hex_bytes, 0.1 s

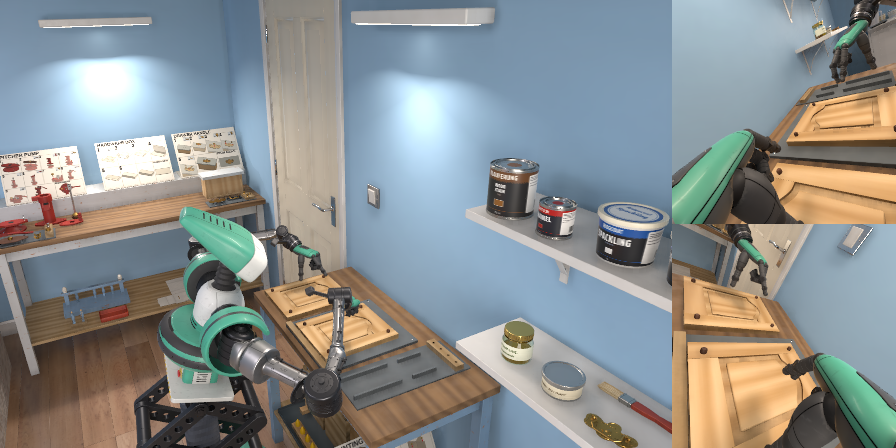R -8 966 1502, -8 98 17, 29 -14 95, 96, tips 15 -12 123, 24 104 125, 6 106 126, -10 40 66, -22 39 59. L -117 980 1853, 21 91 -36, -87 34 35, 72, tips 15 12 123, 15 -105 124, 6 -44 74, -10 -40 66, -21 -40 59. Base. Camera 1089, -1 38 93, 100 2 0

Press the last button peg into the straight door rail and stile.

7587AA7CD7D982B7E500080080080080080080080080080080080080080080080080080080080080080041F800800800800800800800800800800800800800800800800800800
